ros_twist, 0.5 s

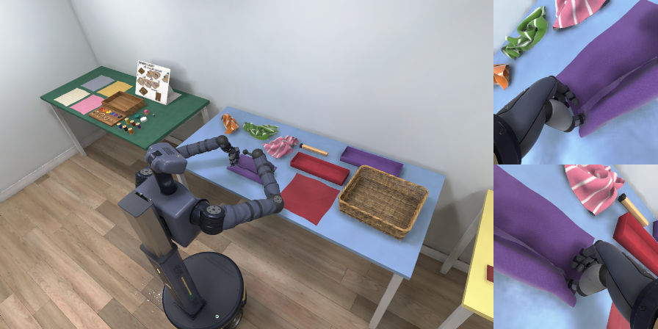R 603 -111 21, -26 0 -97, 97 -1 -26, 21, tips 15 29 124, 21 65 126, 4 65 125, -13 65 122, -28 67 110. L 597 113 20, -26 0 -97, -97 1 26, 10, tips 15 -29 124, 15 -65 125, 6 -43 74, -10 -40 66, -21 -39 59. Base. Camera -409 -896 1336, 54 49 -69, 59 -80 -10

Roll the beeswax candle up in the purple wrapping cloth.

right_twist: {linear: {x: 0.002, y: -0.002, z: 0.051}, angular: {x: 0.00, y: -0.09, z: 0.00}}
right_gripper: {position: 0.021}
right_thumb: {thumb_x: 0.000, thumb_y: 0.000, thumb_z: 0.000}
right_index: {index_x: 0.000, index_y: 0.000, index_z: 0.000}
right_middle: {middle_x: 0.000, middle_y: 0.000, middle_z: 0.000}
right_ring: {ring_x: 0.000, ring_y: 0.000, ring_z: 0.000}
right_little: {little_x: 0.000, little_y: 0.000, little_z: 0.000}
left_twist: {linear: {x: 0.001, y: 0.005, z: 0.053}, angular: {x: 0.01, y: -0.09, z: 0.00}}
left_gripper: {position: 0.010}
left_thumb: {thumb_x: 0.000, thumb_y: 0.000, thumb_z: 0.000}
left_index: {index_x: 0.000, index_y: 0.000, index_z: 0.000}
left_middle: {middle_x: 0.000, middle_y: 0.000, middle_z: 0.000}
left_ring: {ring_x: 0.000, ring_y: 0.000, ring_z: 0.000}
left_little: {little_x: 0.000, little_y: 0.000, little_z: 0.000}
cmd_vel: {linear: {x: 0.000, y: 0.000}, angular: {z: 0.000}}
